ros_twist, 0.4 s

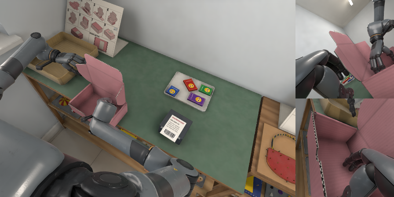R 431 58 18, 1 1 -100, 79 62 1, 79, tips 16 -2 123, 28 94 125, 6 93 124, -17 94 121. L 550 248 116, 7 -72 -69, -8 68 -73, 28, tips 17 -24 123, 26 -69 125, 6 -69 124, -15 -70 121. Base. Camera 90 -268 773, 56 18 -81, 39 -92 7

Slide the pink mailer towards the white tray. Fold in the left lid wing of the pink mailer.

right_twist: {linear: {x: 0.000, y: 0.000, z: 0.000}, angular: {x: 0.00, y: 0.00, z: 0.00}}
right_gripper: {position: 0.078}
right_thumb: {thumb_x: 0.002, thumb_y: 0.002, thumb_z: 0.001}
right_index: {index_x: 0.000, index_y: 0.000, index_z: 0.000}
right_middle: {middle_x: 0.000, middle_y: 0.002, middle_z: 0.002}
right_ring: {ring_x: 0.000, ring_y: 0.000, ring_z: 0.000}
left_twist: {linear: {x: -0.153, y: -0.097, z: 0.017}, angular: {x: 0.00, y: 0.00, z: 0.00}}
left_gripper: {position: 0.028}
left_thumb: {thumb_x: 0.000, thumb_y: 0.000, thumb_z: 0.000}
left_index: {index_x: 0.000, index_y: 0.000, index_z: 0.000}
left_middle: {middle_x: 0.000, middle_y: 0.000, middle_z: 0.000}
left_ring: {ring_x: 0.000, ring_y: 0.000, ring_z: 0.000}
cmd_vel: {linear: {x: 0.000, y: 0.000}, angular: {z: 0.000}}
